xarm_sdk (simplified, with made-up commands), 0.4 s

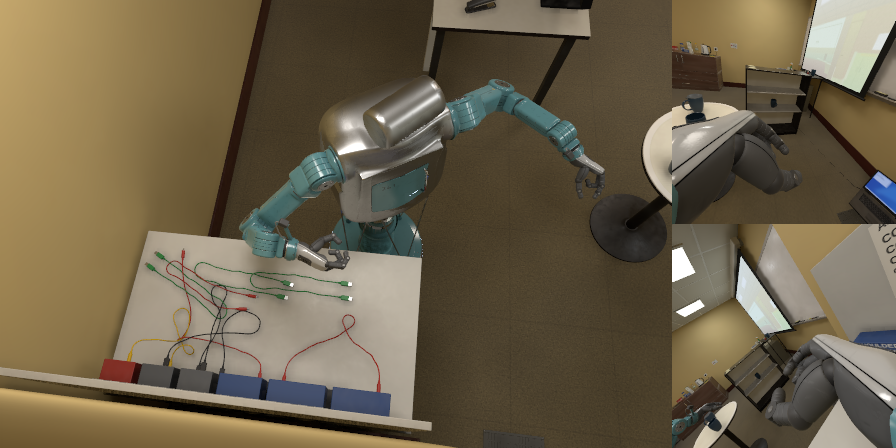R 302 -265 443, -8 98 -21, 100 8 1, 13, tips 17 27 107, 18 67 107, 7 43 74. L 391 559 232, 69 -33 -64, -42 -91 0, 17, tips 15 -25 124, 15 -69 125, 6 -43 74. Base. Camera 755 -426 1781, -36 11 -92, 39 92 -4
right.set_servo_cartesian([301.6, -265.2, 443.1, 177.5, -78.1, 97.1])
right.set_gripper_position(114)
right.move_thumb(17.1, 27.1, 106.8)
right.move_index(17.5, 66.6, 107.5)
right.move_middle(6.5, 43.3, 74.5)
left.set_servo_cartesian([390.8, 559.0, 231.7, 179.7, -50.0, -24.8])
left.set_gripper_position(148)
left.move_thumb(14.9, -24.7, 124.4)
left.move_index(15.2, -69.4, 125.4)
left.move_middle(6.3, -43.4, 73.7)
base.move(0.0, 0.0, 0.0)

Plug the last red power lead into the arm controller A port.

right.set_servo_cartesian([282.3, -355.5, 372.0, 180.1, -68.5, 89.5])
right.move_thumb(17.0, 27.1, 106.8)
right.move_middle(6.6, 43.3, 74.6)
left.set_servo_cartesian([390.8, 559.0, 231.7, 179.7, -49.9, -24.7])
left.set_gripper_position(150)
left.move_thumb(14.4, -24.8, 124.7)
left.move_index(15.1, -69.0, 125.4)
left.move_middle(5.8, -43.5, 73.3)
